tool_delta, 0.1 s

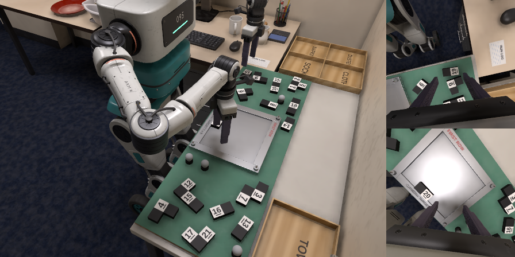R 91 702 664, 0 100 0, 22 0 -97, 77. L 246 680 1092, 0 100 -1, 54 1 84, 79. Base. Camera 788, 0 72 69, 100 1 0

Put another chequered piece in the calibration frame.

R493523500500500482500 L500500500 B500500500
